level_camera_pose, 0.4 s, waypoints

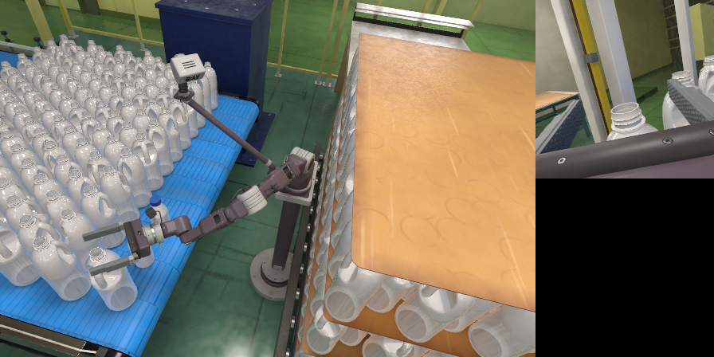R -425 766 442, -86 -10 -51, -51 0 86, 110. Camera 1862, 6 70 71, 100 -9 0
R394692360414490449449500586110

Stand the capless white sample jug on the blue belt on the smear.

R404682367414490449449500586110
